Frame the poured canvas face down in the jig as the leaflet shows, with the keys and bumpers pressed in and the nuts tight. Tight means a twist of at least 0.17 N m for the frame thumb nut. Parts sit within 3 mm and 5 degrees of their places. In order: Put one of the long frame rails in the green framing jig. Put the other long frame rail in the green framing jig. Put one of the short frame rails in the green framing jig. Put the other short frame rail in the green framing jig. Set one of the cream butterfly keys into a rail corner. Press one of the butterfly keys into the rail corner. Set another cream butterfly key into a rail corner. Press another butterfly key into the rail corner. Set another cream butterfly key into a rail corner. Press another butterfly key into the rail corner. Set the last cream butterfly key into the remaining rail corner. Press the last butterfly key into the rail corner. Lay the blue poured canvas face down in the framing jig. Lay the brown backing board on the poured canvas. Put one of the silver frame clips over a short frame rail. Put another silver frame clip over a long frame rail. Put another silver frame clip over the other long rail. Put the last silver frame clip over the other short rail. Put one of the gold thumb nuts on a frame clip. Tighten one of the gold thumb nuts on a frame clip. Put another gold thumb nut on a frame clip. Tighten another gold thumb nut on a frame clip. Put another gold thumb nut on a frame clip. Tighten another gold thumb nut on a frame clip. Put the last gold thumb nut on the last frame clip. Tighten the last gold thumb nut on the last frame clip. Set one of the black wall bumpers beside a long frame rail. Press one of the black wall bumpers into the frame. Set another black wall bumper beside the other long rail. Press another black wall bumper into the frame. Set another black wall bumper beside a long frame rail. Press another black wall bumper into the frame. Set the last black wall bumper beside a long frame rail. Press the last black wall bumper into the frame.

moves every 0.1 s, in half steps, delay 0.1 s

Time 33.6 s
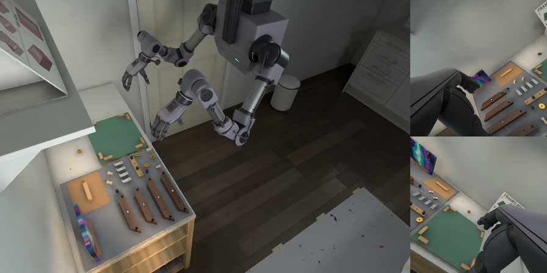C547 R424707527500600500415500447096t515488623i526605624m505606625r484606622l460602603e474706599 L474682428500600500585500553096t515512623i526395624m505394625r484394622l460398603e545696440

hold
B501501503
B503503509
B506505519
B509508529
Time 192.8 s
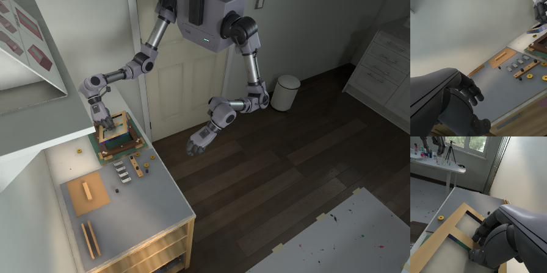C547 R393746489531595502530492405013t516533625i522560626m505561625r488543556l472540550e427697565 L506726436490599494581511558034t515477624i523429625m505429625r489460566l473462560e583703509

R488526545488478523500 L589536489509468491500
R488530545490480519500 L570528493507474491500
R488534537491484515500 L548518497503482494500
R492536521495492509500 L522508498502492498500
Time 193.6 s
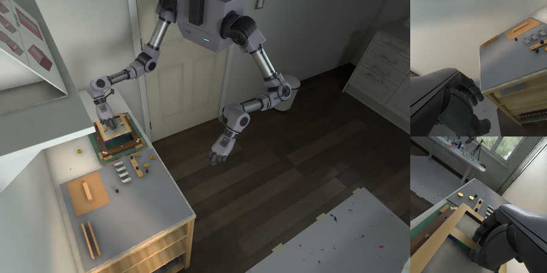C547 R389761502510599495551491415013t515533624i522560626m505561625r488543556l472540550e428702575 L528735434499600500563500578034t515477624i523429625m505429625r489460566l473462560e604690508

R500520500
R498508500
hold
L500500500
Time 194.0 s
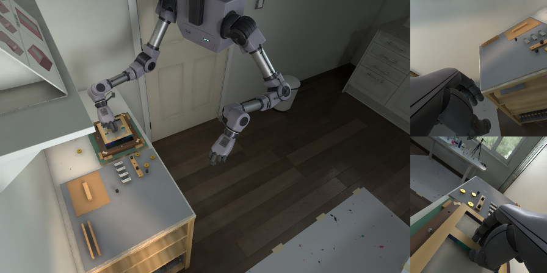C547 R389766502510599495551491415013t515533624i522560626m505561625r488543556l472540550e428702574 L528735434499600500563500578034t515477624i523429625m505429625r489460566l473462560e604690508

R500500500
hold
R500504502500498500500t500510497
R498506504498494498500
R498510502
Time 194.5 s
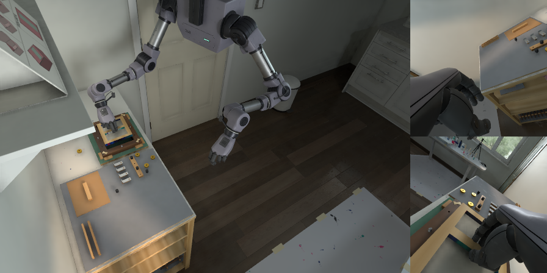C547 R389766502510599495552491415013t515533624i522560626m505561625r488543556l472540550e428702574 L528735434499600500563500578034t515477624i523429625m505429625r489460566l473462560e604690508

R498510500
R502508500
R500504500
R494502501
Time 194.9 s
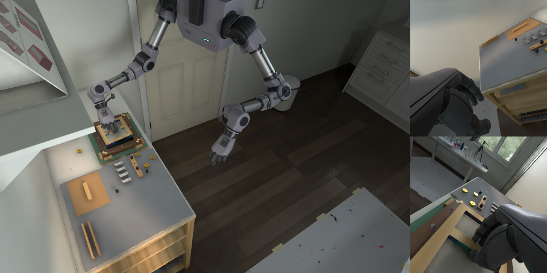C547 R388768502511599495554490416013t515533624i522560626m505561625r488543556l472540550e426701573 L528735434499600500563500578034t515477624i523429625m505429625r489460566l473462560e604690508

R492500501500500502500
R494502501
R498504500500500504500
R500504500501500506500
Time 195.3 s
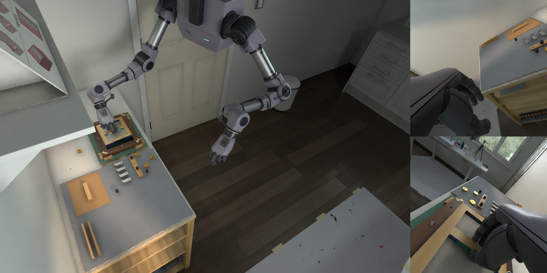C547 R387769503510599495554490416013t515533624i522560626m505561625r488543556l472540550e426700573 L528735434499600500563500578034t515477624i523429625m505429625r489460566l473462560e604690508

R502506500501500508500
R504510502501500506500
R504512502498500504500
R500514500
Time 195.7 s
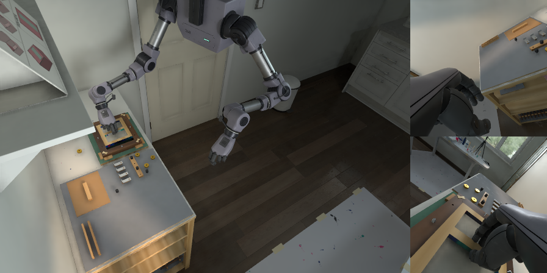C547 R388771503505600495554493416013t515533624i522560626m505561625r488543556l472540550e428702574 L528735434499600500563500578034t515477624i523429625m505429625r489460566l473462560e604690508

R500516500500500502500
R500514498
R500512498
R500506500
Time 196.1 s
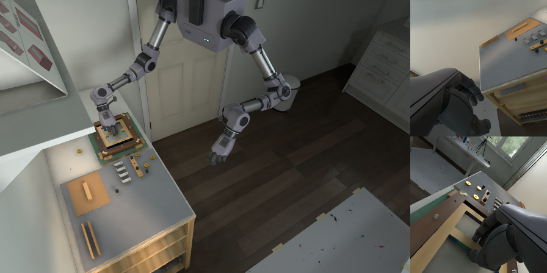C547 R388774503504600495554493416013t515533624i522560626m505561625r488543556l472540550e428701573 L528735434499600500563500578034t515477624i523429625m505429625r489460566l473462560e604690508

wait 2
R500500500
Rt501508498i500494498m500497499
Rt500503499i500498499m500499499
Rt500499500i500501500m500501500
hold
Rt500499500i500501500m500501500
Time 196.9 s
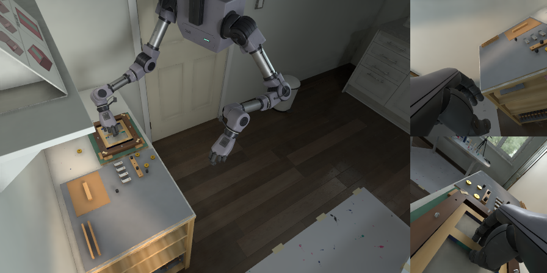C547 R388775503504600495554494416015t515531624i522561626m505562625r488543556l472540550e428701573 L528735434499600500563500578034t515477624i523429625m505429625r489460566l473462560e604690508

Ri500501500m500501500
Rt500497500i500503500m500503500
Rt500493500i501508500m500506500r500499503l500499503
Ri501507500r500498506l501498505
Rt500497500i500504500r500497507l501498506
Rr500498506l500499505
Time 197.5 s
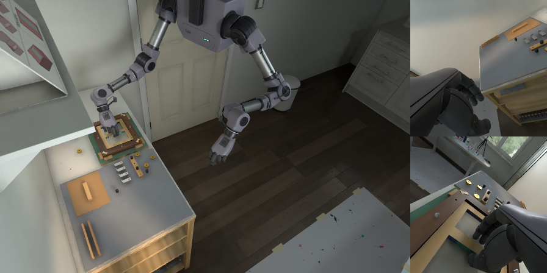C547 R388775503504600495554493416028t515525624i522569626m505567625r488542559l473539553e428701573 L528735434499600500563500578034t515477624i523429625m505429625r489460566l473462560e604690508

Rm500501500l500499504
Rr500500502
R500492500
R500482500r500500501
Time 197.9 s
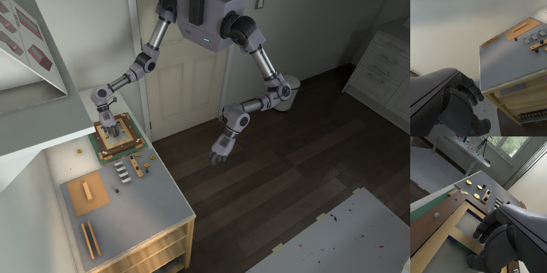C547 R388775503504600495554494416030t515524624i522569626m505569625r489540565l473537559e428701573 L528735434499600500563500578034t515477624i523429625m505429625r489460566l473462560e604690508

R500466500
R498452500
R498452500
R500462500
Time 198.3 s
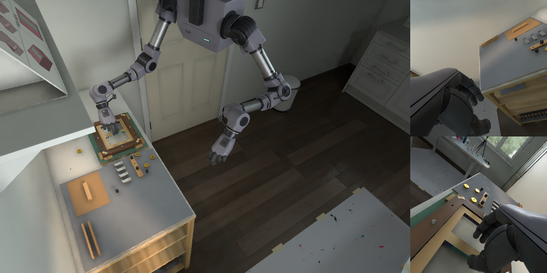C547 R388768502503600495554494416030t515524624i522569626m505569625r489540566l473537559e429703575 L528735434499600500563500578034t515477624i523429625m505429625r489460566l473462560e604690508

R500480500
hold
hold
hold
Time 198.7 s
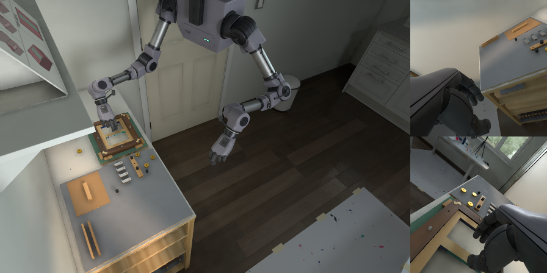C547 R388762503504600495554494416030t515524624i522569626m505569625r489540566l473537559e429703576 L528735434499600500563500578034t515477624i523429625m505429625r489460566l473462560e604690508

B500501501
B504508510
B509520527
B514533545
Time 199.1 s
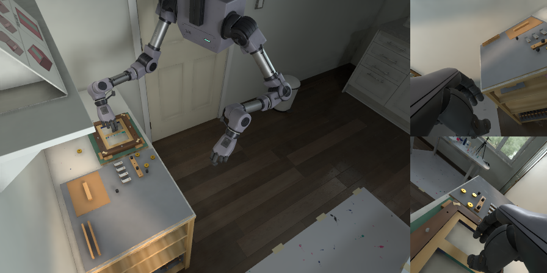C547 R390763499504600495556494417030t515524624i522569626m505569625r489540566l473537559e430703574 L532735433499600501561500579034t515477624i523429625m505429625r489460566l473462560e605690508

B518541556
B519543559
B516538552
B512527537
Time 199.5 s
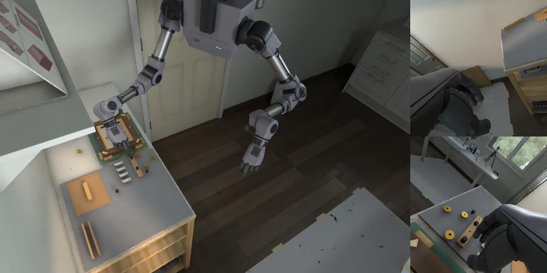C547 R414762462505600495569493427030t515524624i522569626m505569625r489540566l473537559e440703546 L565734421499600500547501588034t515477624i523429625m505429625r489460566l473462560e623690508

B506515520
B505507511
B511512521
B520524539
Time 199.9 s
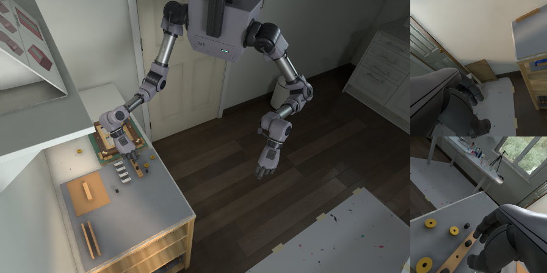C547 R424763450505600496573494432030t515524624i522569626m505569625r489540566l473537559e447703532 L577735419499600500541500591034t515477624i523429625m505429625r489460566l473462560e633690509

B527534554
B529537557
B527535554
B521528543
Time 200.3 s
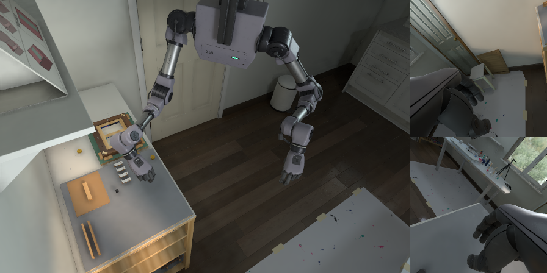C547 R451762419506600496583493444030t515524624i522569626m505569625r489540566l473537559e458703506 L607735412499600500527501596034t515477624i523429625m505429625r489460566l473462560e645690510

B513517526
B507507512
B510507516
B520515533
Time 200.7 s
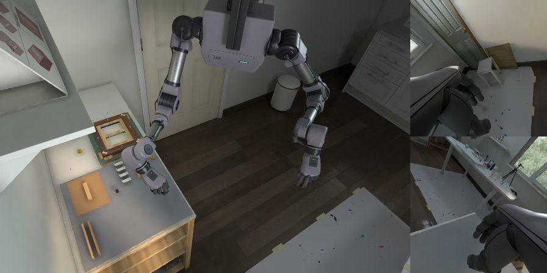C547 R464763406505600497587494451030t515524624i522569626m505569625r489540566l473537559e467703491 L621735411499600500519500598034t515477624i523429625m505429625r489460566l473462560e654689511

B530524550
B536529558
B535529556
B530524547
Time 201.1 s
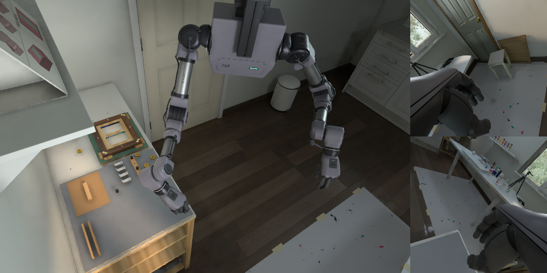C547 R488762384506600498592493462030t515524624i522569626m505569625r489540566l473537559e480703469 L642735409499600499507501600034t515477624i523429625m505429625r489460566l473462560e661690513

B519515531
hold
hold
R496500504
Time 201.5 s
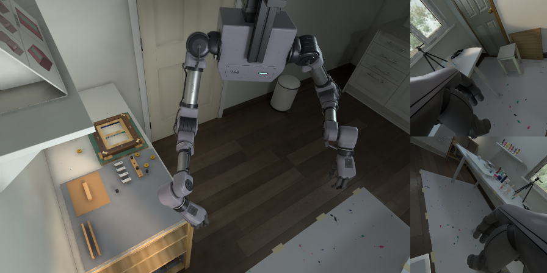C547 R508762370506600498596494472030t515524624i522569626m505569625r489540566l473537559e492703453 L659735410499600499497500600034t515477624i523429625m505429625r489460566l473462560e668690515

hold
hold
hold
R496500500500502500500
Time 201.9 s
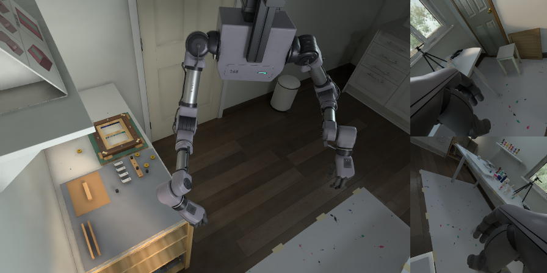C547 R507762371506600498596494471030t515524624i522569626m505569625r489540566l473537559e491703454 L658735410499600500497500600034t515477624i523429625m505429625r489460566l473462560e667690516

R482496506500510500500t500499500i500501499m500501500
R461494514500518500500
R434496525500532500500i500501500
R410496529500546500500
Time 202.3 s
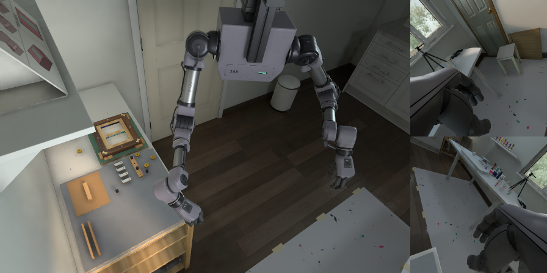C547 R501761372506600498592494462031t514524624i523570625m505570625r489540566l473537559e488705457 L658735410499600500497500600034t515477624i523429625m505429625r489460566l473462560e668690515

R401498534500552500500
R399500532500552500500
R398500528500552500500
R396500528500552500500
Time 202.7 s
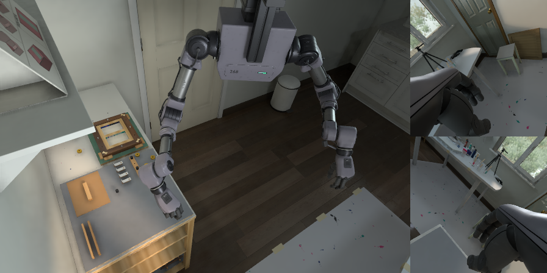C547 R480761379505600496571494430032t514524624i523570625m505570625r489540566l473537559e472707474 L658735410499600500497500600034t515477624i523429625m505429625r489460566l473462560e668690515

R397500530500552502500
R393502535500552502500
R395502533500552500500
R397500530500552500500
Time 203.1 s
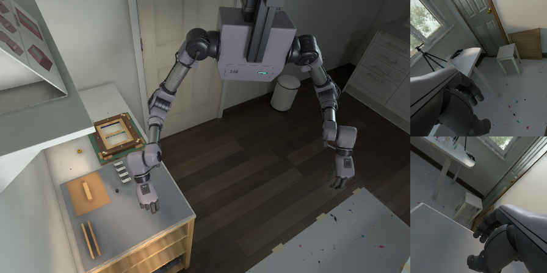C547 R457761386503600495539495408032t514524624i523570625m505570625r489540566l473537559e458703487 L658735410499600500497500600034t515477624i523429625m505429625r489460566l473462560e668690515

R398500528500552502500
R399500530500554502500
R399502530500554502500
R397504530502554500500
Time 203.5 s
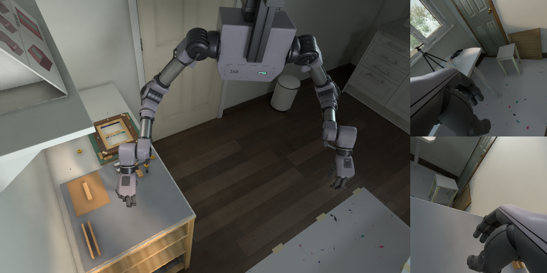C547 R434761392501600495500495400032t514524624i523570625m505570625r489540566l473537559e448697496 L658735410499600500497500600034t515477624i523429625m505429625r489460566l473462560e668690515

R397504530502552500500
R397502532500552502500
R397502532500554502500
R399502530502554502500
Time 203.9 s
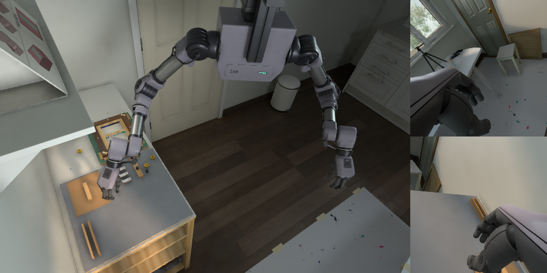C547 R412761399500600495462496408032t514524624i523570625m505570625r489540566l473537559e441691500 L658735410499600500497500600034t515477624i523429625m505429625r489460566l473462560e668690515

R394502529502554502500
R394508529502552502500
R400522528502550502500
R412536525500546502500
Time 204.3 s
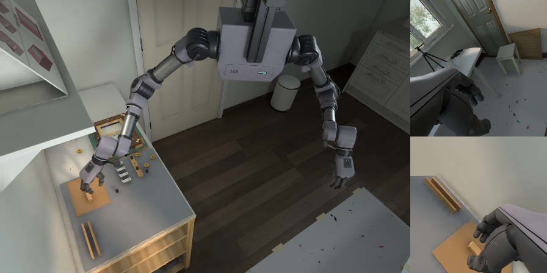C547 R392761404498600497433496426032t514524624i523570625m505570625r489540566l473537559e438688497 L658735410499600500497500600034t515477624i523429625m505429625r489460566l473462560e668690515

R438538518500534502500
R461530514502522502500
R483520508
hold
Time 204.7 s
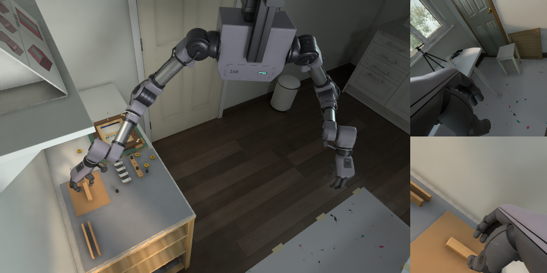C547 R377768409497600498416497446032t514524624i523570625m505570625r489540566l473537559e441691488 L658735410499600500497500600034t515477624i523429625m505429625r489460566l473462560e667690515

hold
hold
hold
R500508500
R500516502
